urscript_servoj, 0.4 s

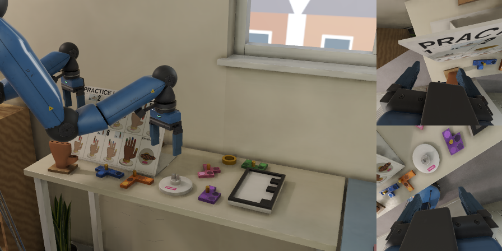R joints 18 18 96 0 -114 -18, 512 -352 202, 0 0 -100, 0 -100 0, 94. L joints -3 13 102 0 -115 3, 503 196 199, 0 0 -100, 0 -100 0, 94. Torso joints 800. Base. Camera -251 -1229 741, 65 66 -37, 71 -70 0
servoj([0.3058, 0.3154, 1.6730, -0.0003, -1.9890, -0.3058]) # right
rq_move(0) # right
servoj([-0.0466, 0.2311, 1.7830, -0.0003, -2.0114, 0.0466]) # left
rq_move(0) # left
set_torso([0.800])
set_base([0.000, 0.000, 0.0000])

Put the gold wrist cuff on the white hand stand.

servoj([0.3052, 0.3168, 1.6711, -0.0004, -1.9889, -0.3053]) # right
servoj([-0.1182, 0.1129, 1.8067, -0.0019, -1.9183, 0.4076]) # left
rq_move(109) # left
